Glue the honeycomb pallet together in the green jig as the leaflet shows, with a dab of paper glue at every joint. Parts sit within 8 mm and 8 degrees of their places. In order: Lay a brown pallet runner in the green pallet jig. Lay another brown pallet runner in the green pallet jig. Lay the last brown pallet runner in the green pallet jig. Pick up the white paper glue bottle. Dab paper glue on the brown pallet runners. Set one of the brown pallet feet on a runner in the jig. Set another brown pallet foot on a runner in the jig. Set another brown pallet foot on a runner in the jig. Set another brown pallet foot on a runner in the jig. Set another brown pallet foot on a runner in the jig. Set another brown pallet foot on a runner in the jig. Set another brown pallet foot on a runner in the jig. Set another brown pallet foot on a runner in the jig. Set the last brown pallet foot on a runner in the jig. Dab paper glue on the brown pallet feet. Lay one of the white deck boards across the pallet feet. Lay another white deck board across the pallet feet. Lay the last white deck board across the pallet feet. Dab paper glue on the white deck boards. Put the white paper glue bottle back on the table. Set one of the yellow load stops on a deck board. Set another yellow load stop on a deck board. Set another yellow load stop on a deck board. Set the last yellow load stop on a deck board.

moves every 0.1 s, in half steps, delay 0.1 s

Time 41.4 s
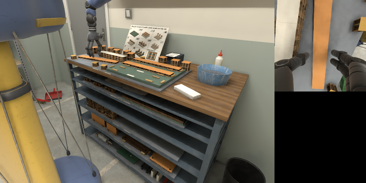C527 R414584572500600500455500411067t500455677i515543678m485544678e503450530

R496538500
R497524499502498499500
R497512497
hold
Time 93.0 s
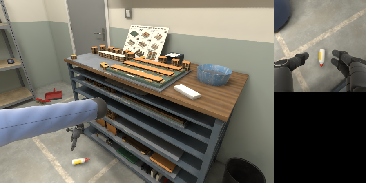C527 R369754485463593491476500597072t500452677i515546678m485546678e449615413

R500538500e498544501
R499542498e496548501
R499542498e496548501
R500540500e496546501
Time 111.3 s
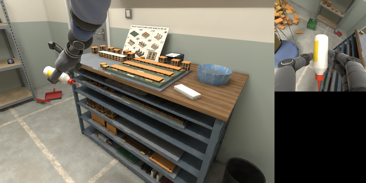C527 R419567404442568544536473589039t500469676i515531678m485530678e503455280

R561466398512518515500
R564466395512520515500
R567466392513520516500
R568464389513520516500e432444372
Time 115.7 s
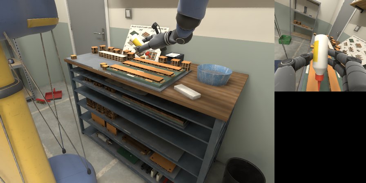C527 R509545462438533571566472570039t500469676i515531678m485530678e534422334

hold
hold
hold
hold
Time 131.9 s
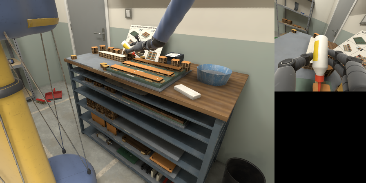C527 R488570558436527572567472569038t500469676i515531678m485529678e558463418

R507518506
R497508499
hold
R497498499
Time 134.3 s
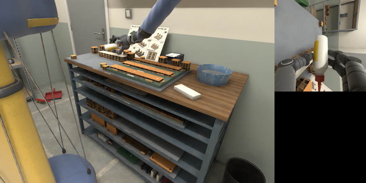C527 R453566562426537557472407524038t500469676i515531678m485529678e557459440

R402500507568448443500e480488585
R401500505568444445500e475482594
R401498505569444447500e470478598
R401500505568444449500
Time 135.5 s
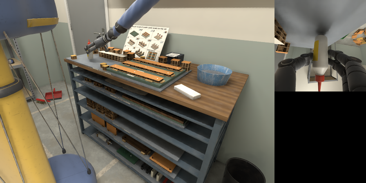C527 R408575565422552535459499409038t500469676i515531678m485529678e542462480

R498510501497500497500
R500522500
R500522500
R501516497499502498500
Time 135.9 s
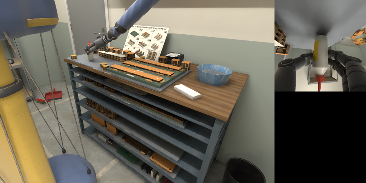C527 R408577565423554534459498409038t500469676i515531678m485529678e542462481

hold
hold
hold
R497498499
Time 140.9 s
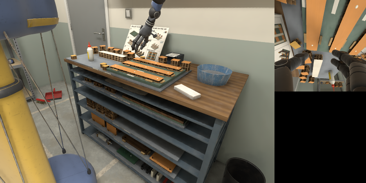C527 R509565540464591520445496416072t500452677i515546678m485546678e560435428

R620496472487504477500e501502491
R620498472485504478500
R619498474485506478500
R619498474487506477500
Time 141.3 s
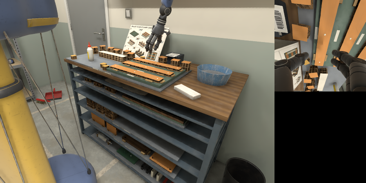C527 R535564534478597512442497418072t500452677i515546678m485546678e560435424

R618496472487506477500e499490513
R618498472487504477500e498488522
R617498475487504477500e499490524
R599504478487504479500e498494529
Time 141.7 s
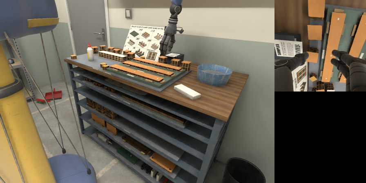C527 R560565529492600504439499421072t500452677i515546678m485546678e560433425

R561516484492504486500e498506527
R523522493e498520518
R505518496
R499506498
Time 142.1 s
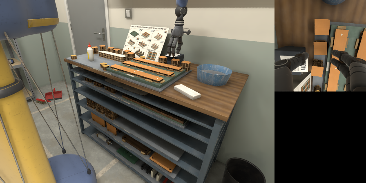C527 R572569526499600500437499422072t500452677i515546678m485546678e560434428

hold
R496498500499500498500
hold
R497496499
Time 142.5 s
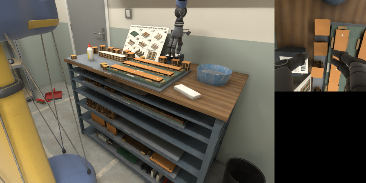C527 R572569526500600500437500422072t500452677i515546678m485546678e560435428

hold
hold
R497494497
hold
hold
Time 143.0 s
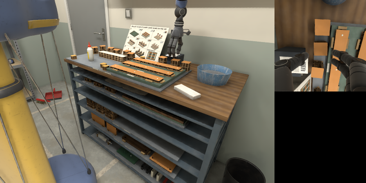C527 R572569526500600500437500422072t500452677i515546678m485546678e560435428

R497496499
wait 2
R500506496500498500500t500501500i500499500m500499500
R503520492500494500500
R506538489500492500500
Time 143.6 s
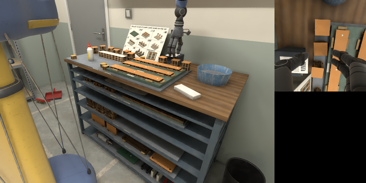C527 R572569526500600500438500422072t500452677i515546678m485546678e560435428

R506550489502492499500
R504548490502494499500e501530508
R500534494e500530506
R497516497
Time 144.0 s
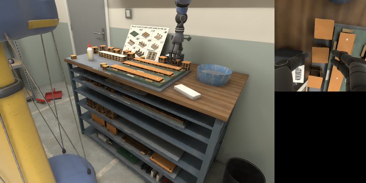C527 R574578524500600500442500419071t500453677i515546678m485545678e560439429

hold
hold
Rt500503500i500498500m500497500
Rt500511500i500489500m500489500
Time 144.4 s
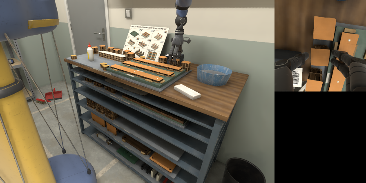C527 R574582524500600500442500418071t500453677i515546678m485545678e560441429

Rt500506499i500495500m500495500
Rt500501500i500499500m500499500
Rt500505500i500495500m500495500
Rt500504500i500495500m500495500
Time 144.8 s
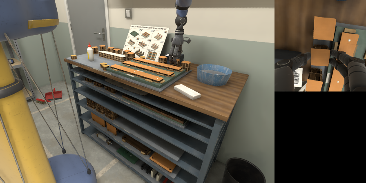C527 R574582524500600500442500418058t500459676i515540678m485539678e560441429

Rt500505500
Rt500507498i500496499m500495499
Rt500518495i500488497m500487497
Rt500525492i500482495m500481495
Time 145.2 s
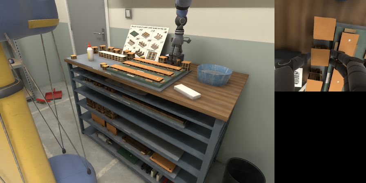C527 R574582524500600500442500418053t500462677i515537678m485537678e560441429

Rt500522494i500484496m500483496
Ri500483497m500483496
Rt500520495i500484497
Rt500519495i500485497m500484496
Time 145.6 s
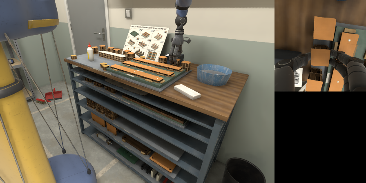C527 R574582524500600500442500418050t500464676i515536678m485536678e560441429

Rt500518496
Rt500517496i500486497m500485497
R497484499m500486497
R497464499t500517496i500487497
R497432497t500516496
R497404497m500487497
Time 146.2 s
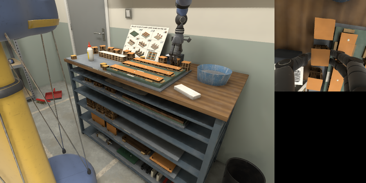C527 R574579524500600500442500418051t500463676i515536678m485536678e560440428

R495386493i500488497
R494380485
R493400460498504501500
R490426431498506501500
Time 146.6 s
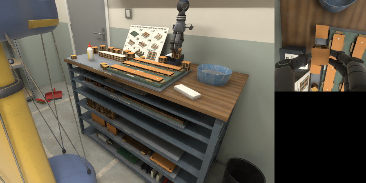C527 R574558522500600501442501419051t500463676i515536678m485536678e560436419

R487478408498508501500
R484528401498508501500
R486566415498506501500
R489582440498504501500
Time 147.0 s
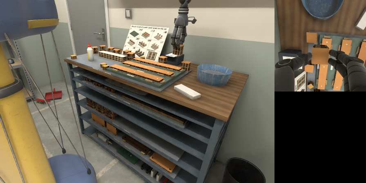C527 R572552506501600501438501422051t500463676i515536678m485536678e560438401

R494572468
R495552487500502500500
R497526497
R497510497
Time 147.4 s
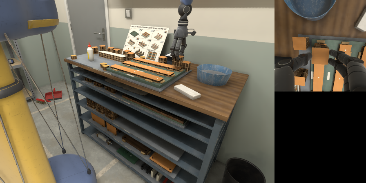C527 R571567498500600500436500423051t500463676i515536678m485536678e559441398

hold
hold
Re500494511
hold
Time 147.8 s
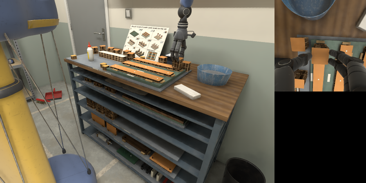C527 R571569497500600500436500423051t500463676i515536678m485536678e559441397

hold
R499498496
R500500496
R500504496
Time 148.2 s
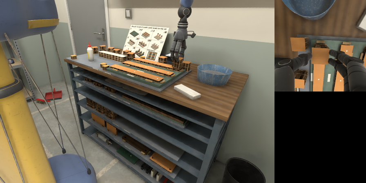C527 R571569498500600500436500423051t500463676i515536678m485536678e559440398

R499506498
hold
hold
hold
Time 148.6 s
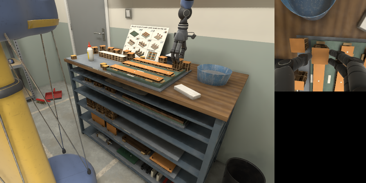C527 R572571497500600500436500423051t500463676i515536678m485536678e560441398

R497498499
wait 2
Rt500512497i500491498m500490498
Rt500504499i500497499m500497499
Rt500499500i500501500m500501500
Rt500498500i500502500m500502500
Rt500497500i500503500m500503500
Rt500496500i500504500m500504500
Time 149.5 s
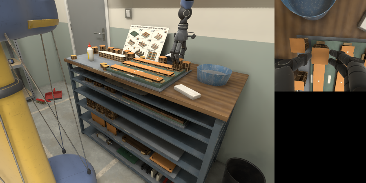C527 R572571497500600500436500423054t500461676i515538678m485538678e560441398

Rt500492500i500507500m500507500
hold
Rt500496500
hold
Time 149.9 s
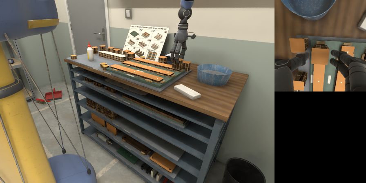C527 R572571497500600500436500423067t500454676i515544678m485544678e560441398

R497492499
R497476497
R493460505
R482450531
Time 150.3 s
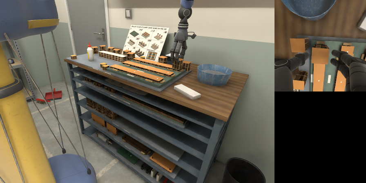C527 R572569497500600500436500423069t500453676i515545678m485545678e559441397

R470452566498502501500e508480564
R459470596498504501500e506476601
R455492613498506501500e505478621
R450506619
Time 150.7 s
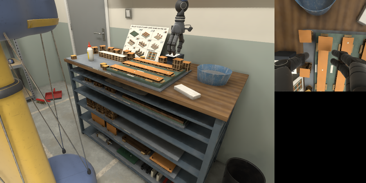C527 R566561509500600500435500424069t500453676i515545678m485545678e560437408

R450508617500504500500
R451510610502506499500
R456512599
R468520566502502499500
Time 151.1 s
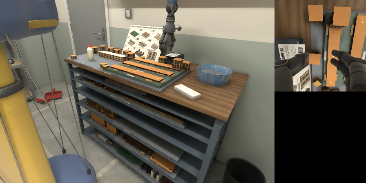C527 R557563534500600499432499427069t500453676i515545678m485545678e559435433

R483526533e491510547
R495522504e495506519
R497508499
hold
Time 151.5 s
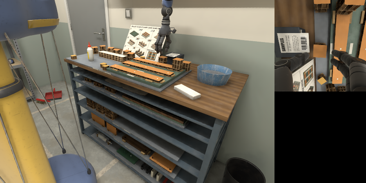C527 R553569543500600499431500427069t500453676i515545678m485545678e557436445

hold
hold
R497510499
R499526498
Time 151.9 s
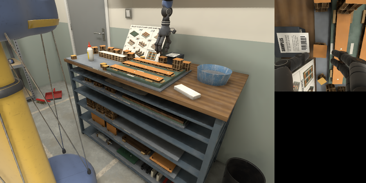C527 R553569544500600500431500427069t500453676i515545678m485545678e557436445

R499542496
R499550496
R499544498500502500500
R497544493t500503501i500496500m500496500
